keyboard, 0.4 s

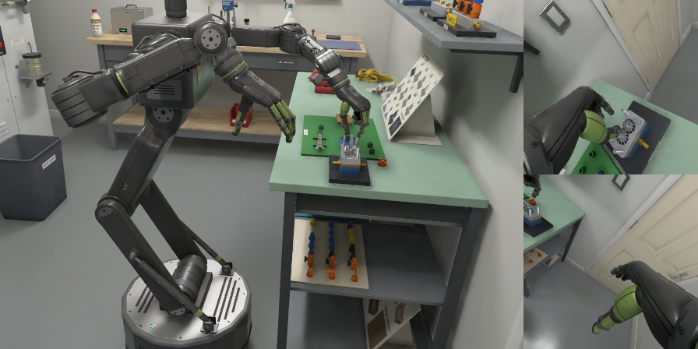R 10 352 919, 1 100 -1, 99 -1 -13, 96, tips 15 -12 123, 21 106 124, 4 106 125, -13 107 122, -28 104 102. L 291 484 1287, 5 100 -2, -81 5 58, 12, tips 15 -28 125, 15 -66 126, 6 -43 74, -10 -40 67, -22 -39 59. Base. Camera 1489, 1 44 90, 100 -2 0

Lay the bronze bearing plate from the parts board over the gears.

L> r3 s1 x1
